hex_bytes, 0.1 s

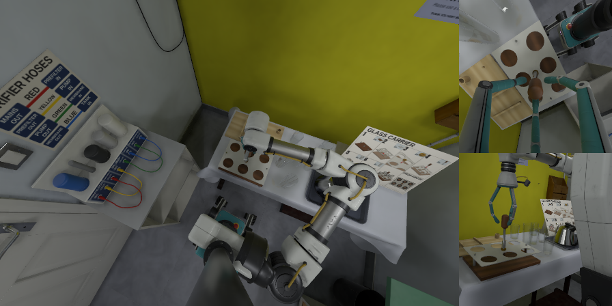R 98 802 311, 0 100 0, -99 0 -11, 45, tips 0 -29 200, 25 14 199, -25 15 199. Base. Camera 994, 0 93 36, 100 0 0

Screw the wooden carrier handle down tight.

80A8028057FD804566BD6800800800800800800800800800800800800
